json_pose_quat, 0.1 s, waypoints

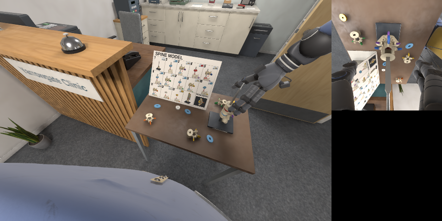R 599 -105 214, -4 40 -92, -100 -6 1, 152, tips 0 -90 177, 15 86 179, -15 86 179. Base. Camera 124 27 575, 57 27 -78, 43 -90 -1
{"arm": {"position": [0.599, -0.105, 0.214], "rotation": [0.134, -0.711, 0.673, 0.152], "gripper": 0.152, "thumb": [0.000, -0.090, 0.177], "index": [0.015, 0.086, 0.179], "middle": [-0.015, 0.086, 0.179]}, "base": [0.000, 0.000, 0.000]}

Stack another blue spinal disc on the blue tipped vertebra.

{"arm": {"position": [0.599, -0.105, 0.215], "thumb": [0.000, -0.091, 0.177], "index": [0.015, 0.091, 0.178], "middle": [-0.015, 0.091, 0.178]}, "base": [0.000, 0.000, 0.001]}
